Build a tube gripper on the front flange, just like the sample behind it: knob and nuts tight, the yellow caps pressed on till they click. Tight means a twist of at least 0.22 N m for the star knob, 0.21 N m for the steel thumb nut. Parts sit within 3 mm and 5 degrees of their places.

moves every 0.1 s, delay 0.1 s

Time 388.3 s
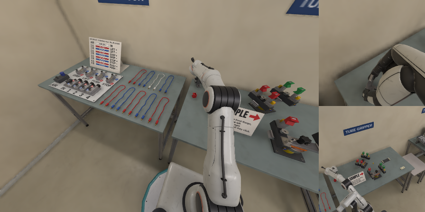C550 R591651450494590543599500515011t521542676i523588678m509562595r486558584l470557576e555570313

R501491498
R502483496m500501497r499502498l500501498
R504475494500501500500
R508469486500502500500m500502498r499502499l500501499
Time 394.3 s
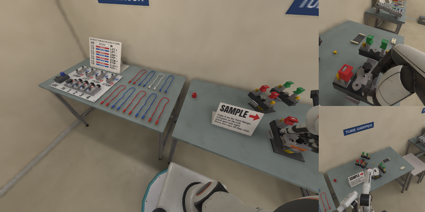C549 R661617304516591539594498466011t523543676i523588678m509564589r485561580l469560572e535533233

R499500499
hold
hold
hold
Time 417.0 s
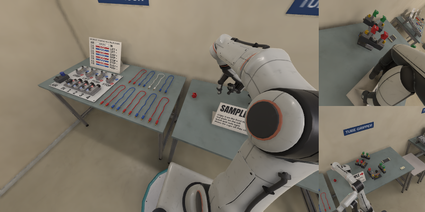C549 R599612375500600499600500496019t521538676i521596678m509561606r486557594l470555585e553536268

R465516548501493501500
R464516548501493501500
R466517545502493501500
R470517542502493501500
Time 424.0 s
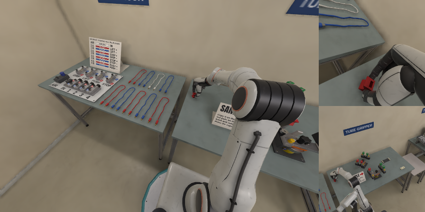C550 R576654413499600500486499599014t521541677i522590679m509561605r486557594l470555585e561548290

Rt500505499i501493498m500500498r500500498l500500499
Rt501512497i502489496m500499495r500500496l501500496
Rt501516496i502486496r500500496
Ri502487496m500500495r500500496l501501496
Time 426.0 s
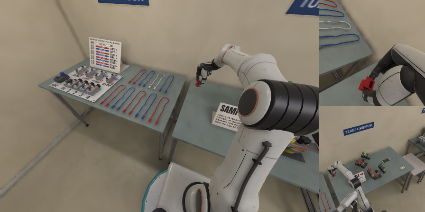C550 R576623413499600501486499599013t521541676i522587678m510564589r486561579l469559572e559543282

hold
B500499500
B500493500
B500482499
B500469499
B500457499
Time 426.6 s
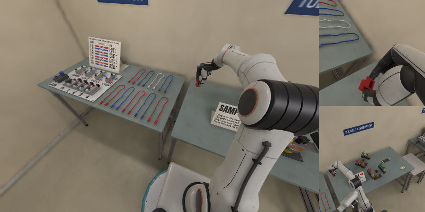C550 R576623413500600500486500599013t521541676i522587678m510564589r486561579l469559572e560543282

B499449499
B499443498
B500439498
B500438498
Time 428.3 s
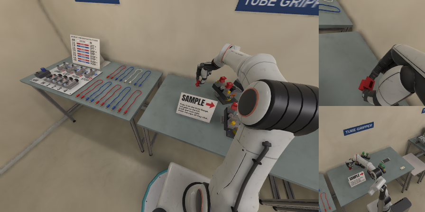C550 R576623413500600501486499599013t521541676i522587678m510564589r486561579l469559572e559543282

R502495492500505500500
R503492487500508500500
R505491483500511500500
R507489478500515500500
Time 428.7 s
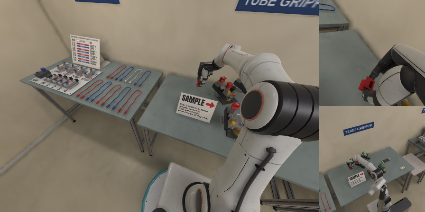C550 R577621409500600501496499600013t521541676i522587678m510564589r486561579l469559572e558541279

R508488473499518500500
R509485467499521499500
R511483463499524499500
R514482461499527499500
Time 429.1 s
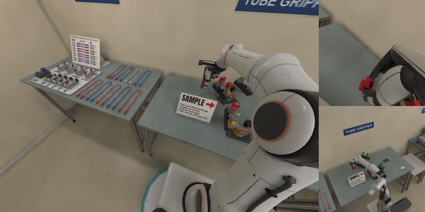C550 R580616397499600501525499597013t521541676i522587678m510564589r486561579l469559572e555536266

R516483461498529500500
R516483459498530500500
R517483457498531499500
R517483456498532499500
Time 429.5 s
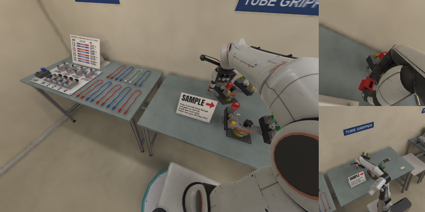C549 R587608380498600502564500576013t521541676i522587678m510564589r486561579l469559572e551532252

R516484456497532500500
R515484456497532500500
R515485456497533500500
R516485455497533500500
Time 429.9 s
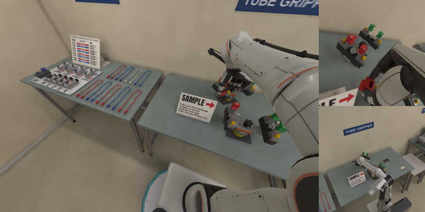C549 R594602361498600503593501537013t521542676i522587678m510564589r486561579l469559572e549532242

R516486455497532500500
R515487455497530500500
R514490459497527501500
R512495464497524501500
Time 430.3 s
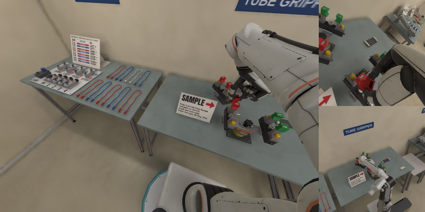C549 R600596342498600504600502491013t521542676i522587678m510564589r486561579l469559572e548532237

R510501470497521500500
R507508478497515500500
R504512485498510500500
R502512492
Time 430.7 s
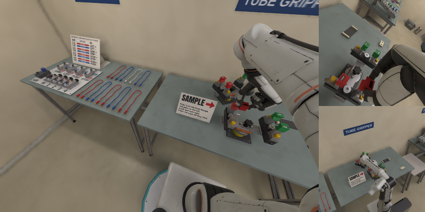C549 R604597330498600503593503464013t521542676i522587678m510564589r486561579l469559572e547532236

R501509498
R501505500
hold
R500500499
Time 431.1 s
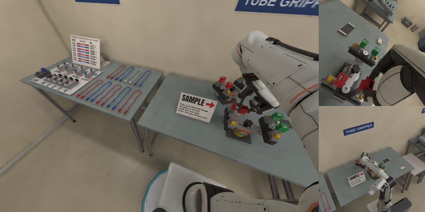C549 R604601329499600502592502462013t521542676i522587678m510564589r486561579l469559572e547532236

hold
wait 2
Rt503516496i502488497
R500499500
hold
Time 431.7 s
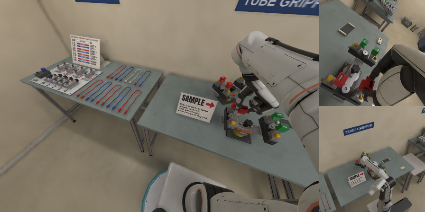C549 R604601329499600502592502462013t522542676i522587678m510564589r486561579l469559572e547532236

Rt502514496i502486496
R500500499
hold
R499501500
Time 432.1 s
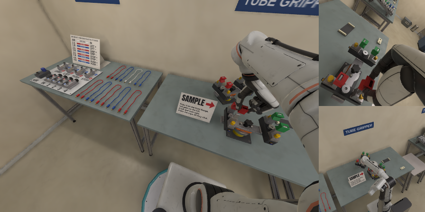C549 R604601329499600502592502462012t523543676i522589678m510564589r486561579l469559572e547532236

R497502500499498498500
R496503499499497497500
R496503499500497497500
R497504500500498498500
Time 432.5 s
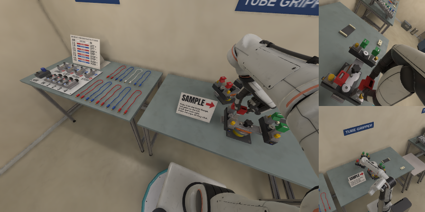C549 R603602329502600501593499464012t523543676i522589678m510564589r486561579l469559572e547532235

R500503501
R501504500
R500505499
R500505499
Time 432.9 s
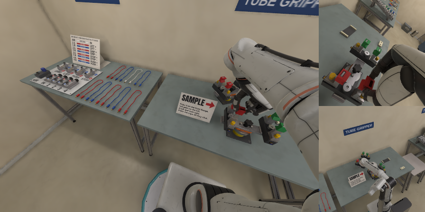C549 R602604330503600501594497466012t523543676i522589678m510564589r486561579l469559572e547532235

R500505500
R500505500t500513496
R499505500
R499506500
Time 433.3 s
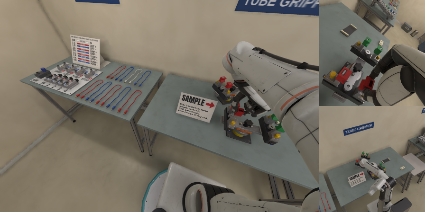C549 R602606330503600501594498465012t523543676i522589678m510564589r486561579l469559572e547532235

R500506500
R501505499
R501505499
R501505499
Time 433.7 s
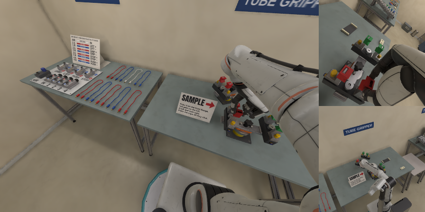C549 R602609330503600501594498465012t522543676i522588678m510564589r486561579l469559572e547532236

R501505499
R501505499
R500504500
R500504500
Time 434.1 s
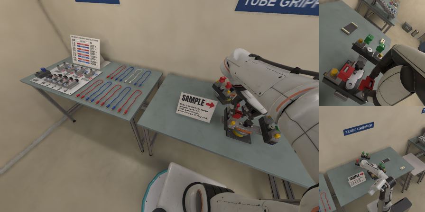C549 R602611330503600501594498466012t522543676i522588678m510564589r486561579l469559572e547532236

R500505499
R501506499
R500500499
hold
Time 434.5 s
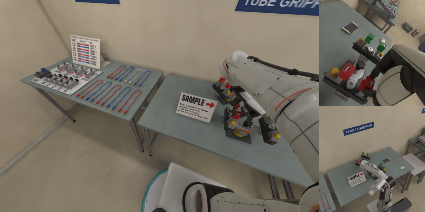C549 R603613330503600501594497466012t522542676i522588678m510564589r486561579l469559572e547532236

R500500500
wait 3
Rt501513497
Rt501506499i501493499
R501499499t500499500i500501500
hold
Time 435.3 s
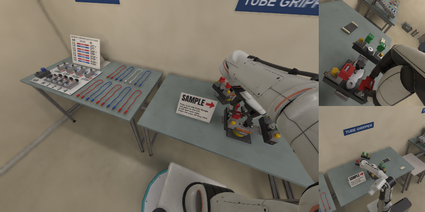C549 R602612330503600501594497466013t522542676i522588678m510564589r486561579l469559572e547532236

R500499500t500499500i500502500
R500498500t500498500i500502500
R500497500t500497500i500503500
R500493500t500491500i500510499m500500503r500499502l500499502
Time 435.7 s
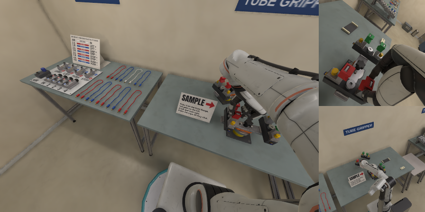C549 R602612330503600501594498466016t522540676i522591679m510564589r486561579l469559572e547532236

R501488500t500493500i499509499m499497510r500497509l501497507
R506480503m499497511r500498506l500498505
R511474506499500501500i499502500m499499510l501498508
R517470511t500500501m500501507r500497505
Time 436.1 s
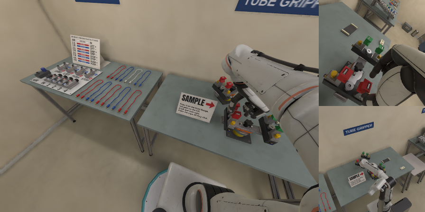C549 R603607331503600502594498466027t522532676i522600678m509561598r486558586l469556577e547532236

R521469514499500501500m500500503r500497505l501500505
R521472513499500501500m500501503r500498504l501500503
R518479510500500501500r500501502
R512487506r500501502l500500501
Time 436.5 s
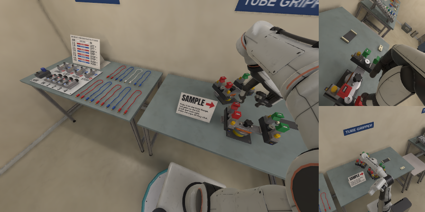C549 R611594336501600500594499466028t522532677i521601678m509561604r486556591l470556584e549532244

R508492503500500500500
R503496501r500501501
hold
hold
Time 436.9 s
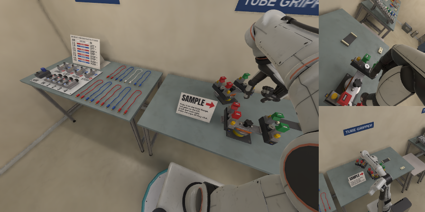C549 R615590338500600499594500465028t522532677i521602678m509562605r486557593l470555585e550532247

hold
hold
hold
hold
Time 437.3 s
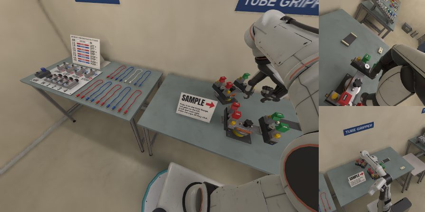C549 R615590338500600500594500466028t522532677i521602678m509562605r486557593l470555585e550532247

hold
hold
hold
hold
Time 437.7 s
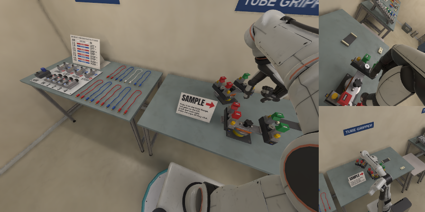C549 R615590338500600500594500466028t522532677i521602678m509562605r486557593l470555585e550532247

done
